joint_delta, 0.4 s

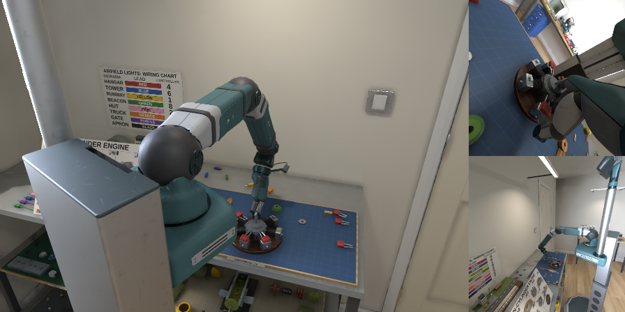R joints -18 81 62 77 162, 502 142 52, -13 16 -98, -84 -54 2, 22, tips 17 22 106, 17 73 107, 7 43 73. Torso joints 838. Base. Camera -278 -458 794, 66 59 -47, 66 -75 -1

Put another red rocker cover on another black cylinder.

R501488514495496499t500500500i500499500m500500501 B500500500
